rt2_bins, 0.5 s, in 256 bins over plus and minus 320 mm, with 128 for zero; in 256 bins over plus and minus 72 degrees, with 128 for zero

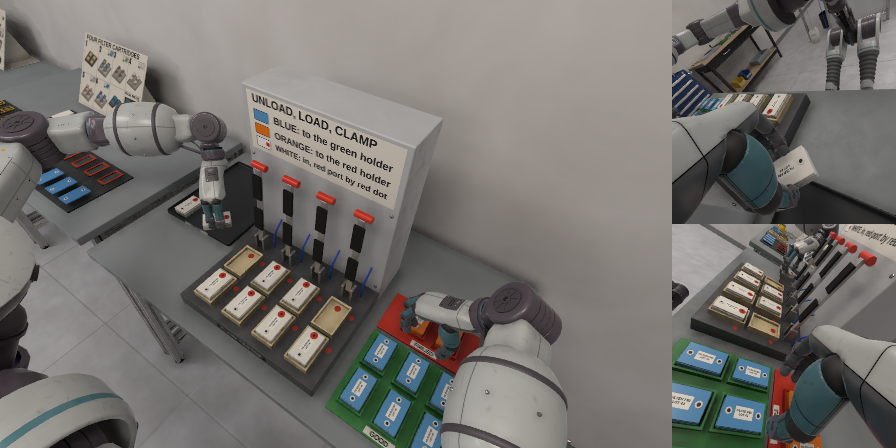R 655 -558 94, 0 0 -100, 27 96 0, 63, tips 21 16 153, 30 99 155, 5 100 155. L 681 109 66, 0 2 -100, 67 74 2, 45, tips 21 -26 153, 30 -90 155, 6 -91 155. Base. Camera 224 -557 795, 62 35 -70, 54 -84 6

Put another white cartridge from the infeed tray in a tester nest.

0 128 128 128 128 128 128 121 128 128 128 128 128 128 128 128 128 113 84 130 128 128 185 191 128 128 128 128 128 128 128 128 128 128 128 128
